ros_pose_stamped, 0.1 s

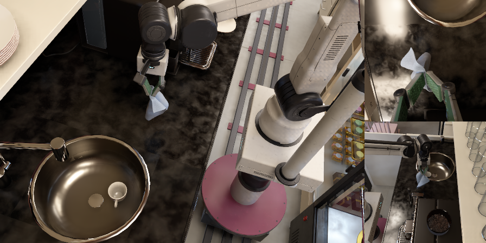R 491 212 1107, -1 0 -100, 99 13 -1, 3. Base. Camera 307 820 1842, 7 -59 -81, -96 -27 11
pose: {position: {x: 0.4909, y: 0.2120, z: 1.1074}, orientation: {x: -0.660, y: -0.752, z: 0.004, w: 0.001}}
gripper: {position: 0.0034}
base: {forward: 0.0000, left: 0.0000, turn_left: 0.000}

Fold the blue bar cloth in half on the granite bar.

pose: {position: {x: 0.5201, y: 0.2199, z: 1.1111}, orientation: {x: -0.659, y: -0.752, z: 0.002, w: -0.001}}
gripper: {position: 0.0000}
base: {forward: 0.0000, left: -0.0002, turn_left: 0.000}
